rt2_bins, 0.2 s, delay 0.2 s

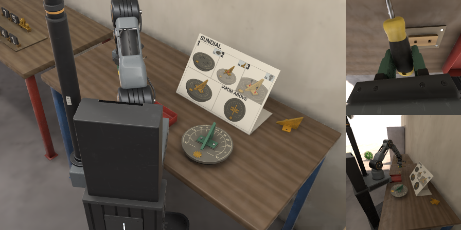R 526 141 947, 0 0 -100, -48 -88 0, 33. Base. Camera -886 -196 1982, 74 5 -67, 10 -99 3

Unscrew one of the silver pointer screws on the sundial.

0 129 127 128 128 128 128 253 90 130 110
